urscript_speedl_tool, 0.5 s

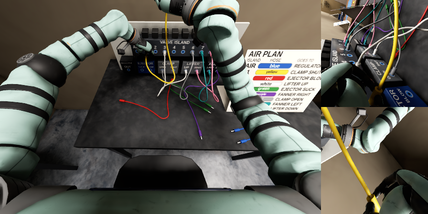R 22 99 466, -7 -9 99, -99 -11 -8, 3, tips 16 27 90, 15 48 91, 5 38 52. L -76 351 539, -8 90 44, -100 -8 -1, 4, tips 15 -27 90, 15 -49 91, 5 -38 53. Base. Head 0 52. Camera 519, 0 85 52, 100 0 0

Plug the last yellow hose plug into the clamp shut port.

speedl(in_tool([0.000, 0.000, 0.000, 0.00, 0.00, 0.00]), a=5) # right
rq_move(255) # right
set_thumb([0.000, 0.000, 0.000]) # right
set_index([0.000, 0.000, 0.000]) # right
set_middle([0.000, 0.000, 0.000]) # right
speedl(in_tool([-0.003, 0.001, 0.001, 0.00, 0.00, 0.00]), a=5) # left
rq_move(255) # left
set_thumb([0.000, 0.000, 0.000]) # left
set_index([0.000, 0.000, 0.000]) # left
set_middle([0.000, 0.000, 0.000]) # left
set_base([0.000, 0.000, 0.000])
set_head([0.00, 0.00])
